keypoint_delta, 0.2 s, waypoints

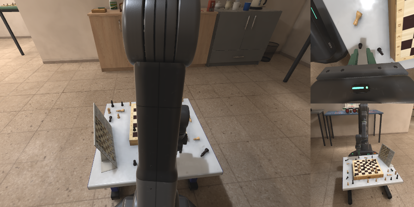R 86 596 411, 0 100 0, 10 0 99, 25. Base. Camera 1075, 0 61 79, 100 0 0

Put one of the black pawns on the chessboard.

R506524490499499500504499499
